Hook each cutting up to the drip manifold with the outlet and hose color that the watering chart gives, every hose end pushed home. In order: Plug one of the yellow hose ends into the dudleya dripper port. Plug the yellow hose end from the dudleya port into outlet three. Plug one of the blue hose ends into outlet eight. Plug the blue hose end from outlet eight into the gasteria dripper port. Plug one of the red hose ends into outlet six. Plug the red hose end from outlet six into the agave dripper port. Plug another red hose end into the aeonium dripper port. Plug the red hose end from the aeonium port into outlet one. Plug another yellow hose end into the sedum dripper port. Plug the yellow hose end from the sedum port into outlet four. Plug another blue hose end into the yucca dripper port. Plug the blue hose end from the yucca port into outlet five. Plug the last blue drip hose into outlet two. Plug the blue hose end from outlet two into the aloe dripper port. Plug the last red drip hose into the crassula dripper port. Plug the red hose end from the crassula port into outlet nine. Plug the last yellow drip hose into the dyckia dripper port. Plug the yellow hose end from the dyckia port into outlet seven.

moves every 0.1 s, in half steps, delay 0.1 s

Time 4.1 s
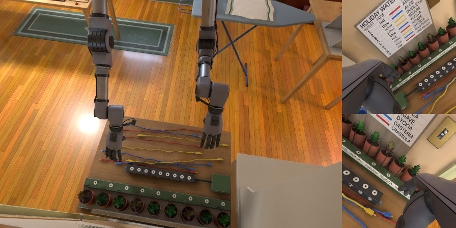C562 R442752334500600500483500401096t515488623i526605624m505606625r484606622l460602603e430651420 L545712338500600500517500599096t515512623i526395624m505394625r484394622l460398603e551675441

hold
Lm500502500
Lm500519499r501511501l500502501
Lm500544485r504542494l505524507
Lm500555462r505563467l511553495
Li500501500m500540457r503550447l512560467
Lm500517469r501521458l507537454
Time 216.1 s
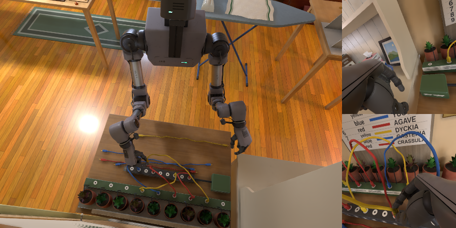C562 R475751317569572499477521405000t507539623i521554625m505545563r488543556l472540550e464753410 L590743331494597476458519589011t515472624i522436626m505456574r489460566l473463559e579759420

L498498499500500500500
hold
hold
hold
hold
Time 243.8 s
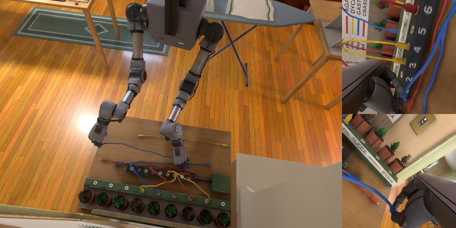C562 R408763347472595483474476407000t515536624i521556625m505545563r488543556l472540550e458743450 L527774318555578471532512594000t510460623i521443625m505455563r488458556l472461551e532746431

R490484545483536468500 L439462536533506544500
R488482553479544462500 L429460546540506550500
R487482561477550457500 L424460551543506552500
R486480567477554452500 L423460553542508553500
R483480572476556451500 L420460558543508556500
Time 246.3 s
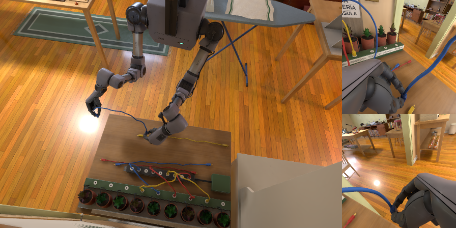C562 R404750384519573434402521495000t515536624i521556625m505545563r488543556l472540550e455758473 L476752355452572550553479582000t510460623i521443625m505455563r488458556l472461551e531741424

R505498491 B537540529
B540542531
B538541530
B534537528
B527528522
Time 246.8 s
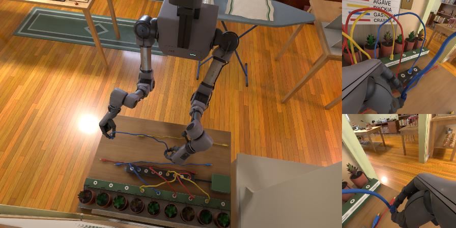C562 R430750348526573437403521485000t515536624i521556625m505545563r488543556l472540550e472758442 L506751327447572545545479587000t510460623i521443625m505455563r488458556l472461551e552741402

B517517514
B507507505
hold
hold
hold
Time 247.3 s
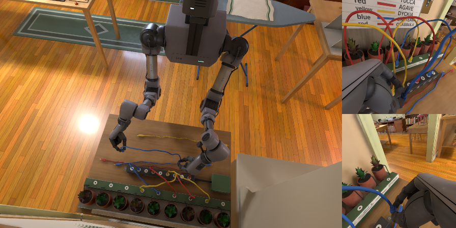C562 R443750334529573438404521480000t515536624i521556625m505545563r488543556l472540550e480758430 L519751316445572542541479589000t510460623i521443625m505455563r488458556l472461551e562741393

hold
hold
Lt509480492i498521490r500499499l500499500
hold
hold
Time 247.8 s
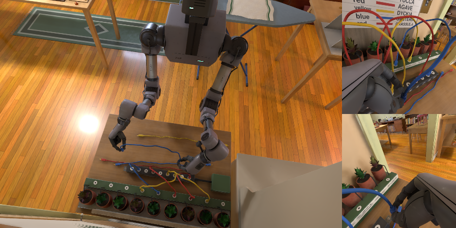C562 R443750335529573438404521480000t515536624i521556625m505545563r488543556l472540550e480758430 L519751317445572542541479589000t510460623i521443625m505455563r488457556l472460551e562741393

hold
hold
hold
R504506475
R505512446
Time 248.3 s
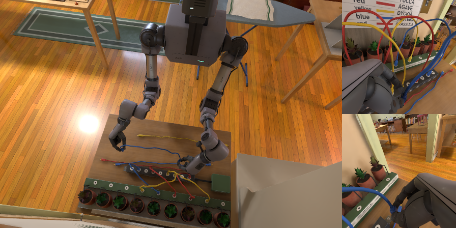C562 R443750334529573438404521480000t515536624i521556625m505545563r488543556l472540550e481758429 L519751317445572542541479589000t510461623i521443625m505455563r488457556l472460551e562741393

R509516417
R512522398
R513530392
R513534396
R510536411
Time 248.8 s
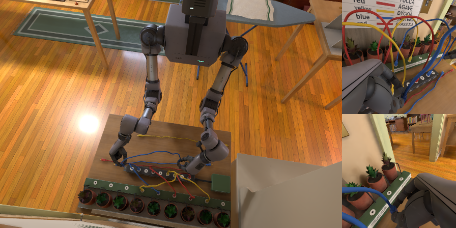C562 R446756310529573438404521480000t515536624i521556625m505545563r488543556l472540550e482749413 L519751317445572542541479589000t510461623i521443625m505455563r488457556l472460551e562741393

R508534432
R505526460
R502516479
R500508491
hold
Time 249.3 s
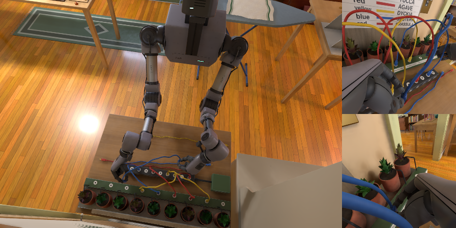C562 R447763297529573438404521480000t515536624i521556625m505545563r488543556l472540550e482744407 L519751317445572542541479589000t510461623i521443625m505455563r488457556l472460551e562741393

hold
hold
hold
R503504486499500497500
R505510473
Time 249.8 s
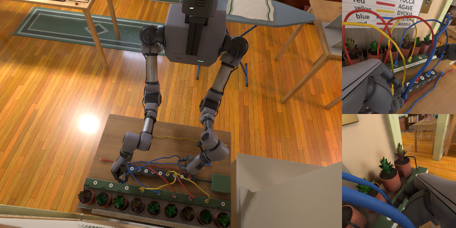C562 R448763296529573438404522480000t515536624i521556625m505545563r488543556l472540550e482744407 L519751317445572542541479589000t510461623i521443625m505455563r488457556l472460551e562741393

R503512472501500498500
R501512480501500498500
R500514491
R499514497
R500512500
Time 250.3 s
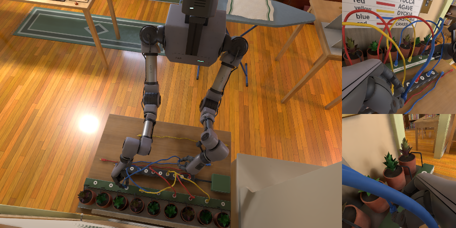C562 R448767291530572438405523480000t515536624i521556625m505545563r488543556l472540550e481741404 L519751317445572542541479589000t510461623i521443625m505455563r488457556l472460551e562741393

R500512500
R500512500
R500512500
hold
R501506503
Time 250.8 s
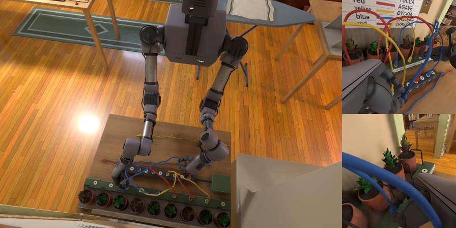C562 R448769291530572438405523480000t515536624i521556625m505545563r488543556l472540550e481741404 L519751317445572542541479589000t510461623i521443625m505455563r488457556l472460551e562741393

hold
hold
R502504501
hold
hold
hold
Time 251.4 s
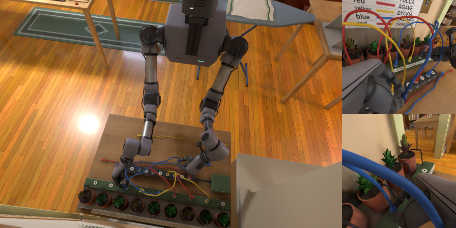C562 R448769291530572438405523480000t515536624i521556625m505545563r488543556l472540550e481741404 L519751317445572542541479589000t510461623i521443625m505455563r488457556l472460551e562741393

R502506501
R504512502
R504516502
R505516503
R505518503
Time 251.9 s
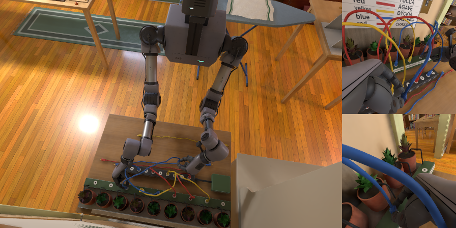C562 R448770291530572437405522480000t515536624i521556625m505545563r488543556l472540550e481742404 L519751317445572542541479589000t510461623i521443625m505455563r488457556l472460551e562741393

R507518504
R506518505
R506518505
R507520504
hold
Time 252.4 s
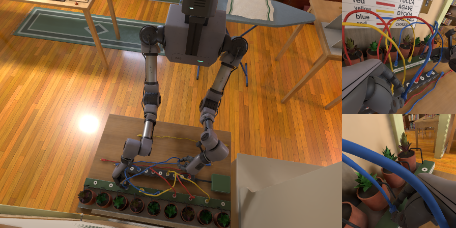C562 R448770291530572437405522480000t516536624i521556625m505545563r488543556l472540550e481742405 L519751316445572542541479589000t510461623i521443625m505455563r488457556l472460551e562741393

R507520504
R505516503
R505516503
R505518503
R505520503
hold
Rt504522491i499480491
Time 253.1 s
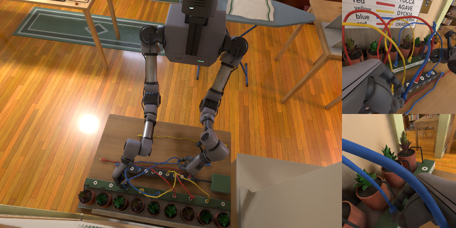C562 R448771291530572437405522480000t515536624i521556625m505545563r488543556l472540550e481742405 L519751316445572542541479589000t510461623i521443625m505455563r488457556l472460551e562741393

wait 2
R506516505t503515495i499487495 L506500501500498500500
R506512505t501504499i500497499 L509500500500494500500
Rt500499500i500501500 L512500499500492500500
R504510505 L512500499500490500500
R500494518t500499500 L514500498500490500500
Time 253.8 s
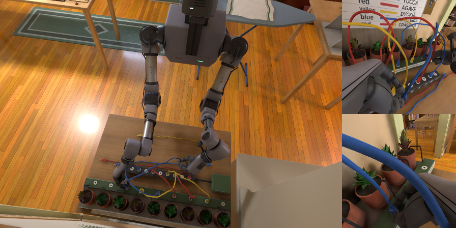C562 R449772292530572438405523480002t515535624i521559626m505545563r488543556l472540550e481742405 L521751316443572539536479591000t510461623i521443625m505455563r488457556l472460551e563743394

R496478538t500498500i500499499 L514502498500488500500
R491460561t500496500i500501499 L519502498500486500500
R488448575t500494500i501506500m500499504r500499504l500499503 L519502498500484500500
R486444592m500498507r500498506l501497505 L521500495500484500500
R487448608m500498507r500497507l501498506 L521500495500482500500
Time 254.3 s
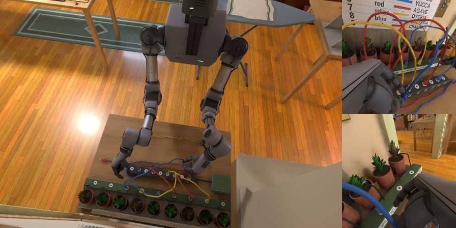C562 R447763305530572438405523480008t515530624i522562625m505544565r488542558l472540552e482748413 L525751315439572532525479595000t511461623i521443625m505455563r488457556l472460551e564745396

R487458617503496504500m500500506r500499505l500499505 L522500496500482500500
R482466617506490510500i500501500m500501504r500500504l500500504 L520500497500484500500
R475464609513476527500m500501503 L518500496500486500500
R471460600523462543500r500500502 L515500497500486500500
R468458583527454552500m500500501 L513500498500488500500
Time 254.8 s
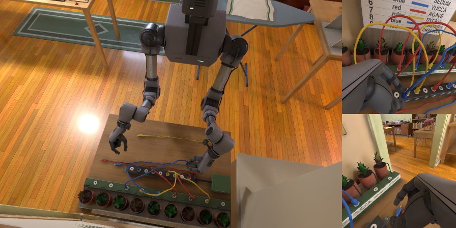C562 R441752338525582449406508467011t515528624i522564625m505543574r489540565l473538559e478759432 L530751314434572522510479597000t511461623i521443625m505455563r488457556l472460551e565748400

R469458572528452555500 L513500498500488500500
R474466559523456550500 L510502498500492500500
R479472550522462545500 L510500498501494498500
R484480535517472533500 L508500497501494498500
R489484521511482522500 L506498497500494500500
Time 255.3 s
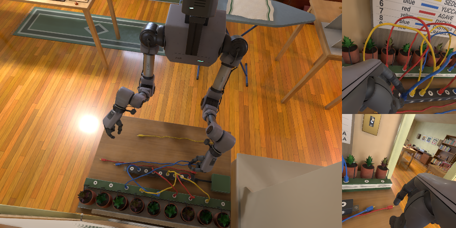C562 R433744354500596472427481434011t515528624i522564625m505543574r489540566l473538559e470760437 L533751313433572517502478598000t511461623i521443625m505455563r488457556l472460551e566748401

R494492512506490510500
hold
hold
R501500498500500500500
hold
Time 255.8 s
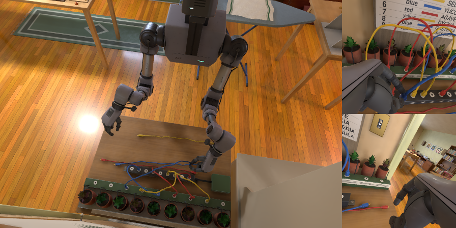C562 R432743355497597474431480431011t515528624i522564625m505543574r489540566l473538559e469760438 L534751313433572516500478598000t511461623i521443625m505455563r488457556l472460551e566749401

hold
hold
hold
hold
hold
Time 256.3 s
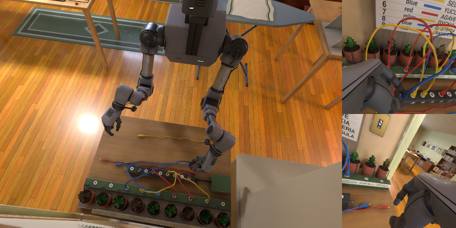C562 R432743355497597474431479431011t515528624i522564625m505543574r489540566l473538559e469760438 L534751313433572516501478598000t511461623i521443625m505455563r488457556l472460551e566749401

Lt507480492 B500499500
B498493499
B496484496
R496500503 B494472494
B492462492
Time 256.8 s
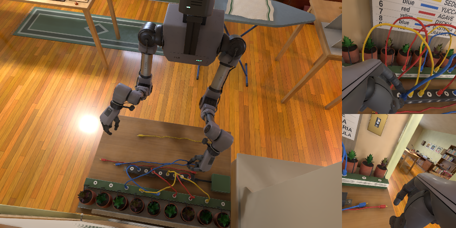C562 R426743359497597474430480431011t515528624i522564625m505543574r489540566l473538559e463760441 L527751315433572517501478598000t510461623i521443625m505455563r488457556l472460551e559749403

B490453490
B488446488
B487440487
B486435486
B486434486
